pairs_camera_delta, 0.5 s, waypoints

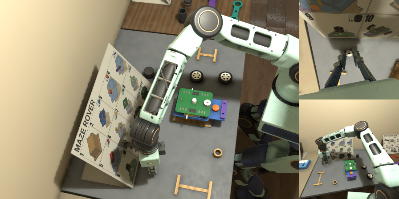R 10 234 1166, 8 52 85, -9 -85 52, 24. Base. Camera 1140, -8 -52 -85

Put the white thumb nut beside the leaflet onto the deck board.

position x=+2 y=-16 z=-18 rotation rx=-0.7 ry=-2.9 rz=-4.6 grip=-4 | base forward=+0 left=+0 turn_left=+0.0
